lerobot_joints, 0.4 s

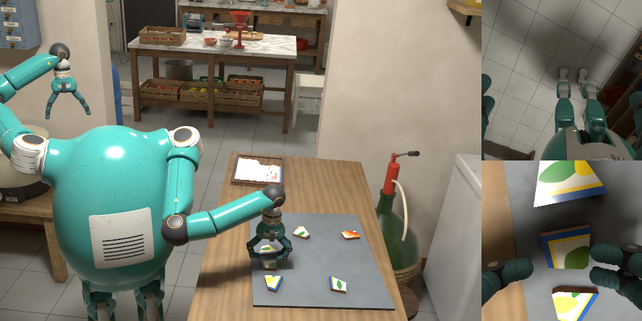R joints -66 -13 86 122 72 -104 22, -301 -440 43, 0 0 -100, -28 -96 0, 48, tips 0 -33 130, 12 32 130, -12 32 131. L joints 100 52 -50 96 -75 115 -18, 420 128 314, 0 0 -100, 0 -100 0, 126, tips 0 75 145, 12 -74 147, -12 -74 147. Torso joints 485. Base. Camera -1354 58 993, 83 -31 -46, -32 -94 4
{"right_j1.pos": -65.7, "right_j2.pos": -12.5, "right_j3.pos": 86.1, "right_j4.pos": 121.7, "right_j5.pos": 72.2, "right_j6.pos": -104.3, "right_j7.pos": 21.6, "right_grip.pos": 38, "right_thumb_x.pos": 0.0, "right_thumb_y.pos": -33.1, "right_thumb_z.pos": 129.8, "right_index_x.pos": 11.5, "right_index_y.pos": 31.6, "right_index_z.pos": 130.5, "right_middle_x.pos": -11.5, "right_middle_y.pos": 31.7, "right_middle_z.pos": 130.5, "left_j1.pos": 99.9, "left_j2.pos": 51.7, "left_j3.pos": -50.3, "left_j4.pos": 96.2, "left_j5.pos": -74.6, "left_j6.pos": 114.7, "left_j7.pos": -18.4, "left_grip.pos": 100, "left_thumb_x.pos": 0.0, "left_thumb_y.pos": 75.1, "left_thumb_z.pos": 145.4, "left_index_x.pos": 11.5, "left_index_y.pos": -74.1, "left_index_z.pos": 146.5, "left_middle_x.pos": -11.5, "left_middle_y.pos": -74.1, "left_middle_z.pos": 146.5, "t1.pos": 485.5, "forward.pos": 0.0, "left.pos": 0.0, "turn_left.pos": 0.0}

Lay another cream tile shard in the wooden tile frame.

{"right_j1.pos": -64.7, "right_j2.pos": -12.3, "right_j3.pos": 85.0, "right_j4.pos": 120.7, "right_j5.pos": 70.4, "right_j6.pos": -103.2, "right_j7.pos": 21.0, "right_grip.pos": 38, "right_thumb_x.pos": 0.0, "right_thumb_y.pos": -33.2, "right_thumb_z.pos": 129.8, "right_index_x.pos": 11.5, "right_index_y.pos": 31.7, "right_index_z.pos": 130.4, "right_middle_x.pos": -11.5, "right_middle_y.pos": 31.7, "right_middle_z.pos": 130.2, "left_j1.pos": 99.9, "left_j2.pos": 51.7, "left_j3.pos": -50.3, "left_j4.pos": 96.2, "left_j5.pos": -74.6, "left_j6.pos": 114.7, "left_j7.pos": -18.4, "left_grip.pos": 100, "left_thumb_x.pos": 0.0, "left_thumb_y.pos": 75.1, "left_thumb_z.pos": 145.4, "left_index_x.pos": 11.5, "left_index_y.pos": -74.1, "left_index_z.pos": 146.5, "left_middle_x.pos": -11.5, "left_middle_y.pos": -74.1, "left_middle_z.pos": 146.5, "t1.pos": 485.5, "forward.pos": 0.0, "left.pos": 0.0, "turn_left.pos": 0.0}
